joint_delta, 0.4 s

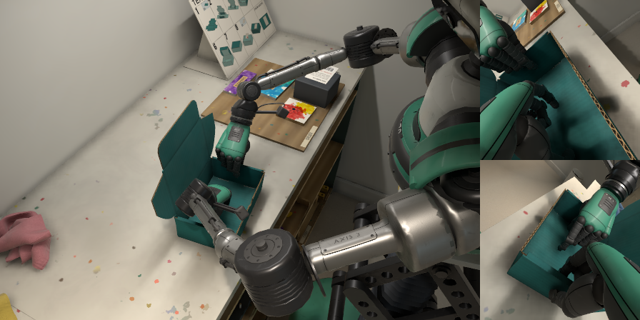R joints 50 46 -68 88 95 -55 -61, 450 -119 45, 1 3 -100, 7 100 3, 0, tips 15 35 124, 18 53 124, 7 46 60, -10 43 56, -22 42 51. L joints 70 30 -100 76 113 -42 -67, 454 23 13, 2 -2 -100, 7 100 -2, 43, tips 11 -8 119, 15 -89 122, 6 -44 74, -10 -40 66, -22 -39 60. Torso joints 333. Base. Camera 230 690 906, 18 -69 -70, -96 -28 2

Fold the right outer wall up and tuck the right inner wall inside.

R495481491465491501489500t503528487i503479488m500499503r500500500l500500500 L498483487476490493505498t501502502i502507501m500500500r500500500l500500500 T499 B500500500
